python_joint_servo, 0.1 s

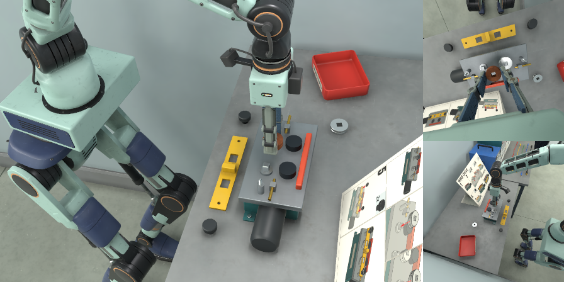R joints 26 28 35 95 -17 63 2, 532 -1 143, 0 0 -100, -20 98 0, 39. Torso joints 330. Camera 772 -605 862, -36 57 -74, 89 44 -10
arm.servo_j([0.457, 0.481, 0.610, 1.652, -0.305, 1.101, 0.038])
arm.gripper.move(0.039)
torso.move(0.330)

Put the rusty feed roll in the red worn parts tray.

arm.servo_j([0.368, 0.503, 0.643, 1.620, -0.330, 1.125, 0.142])
arm.gripper.move(0.000)
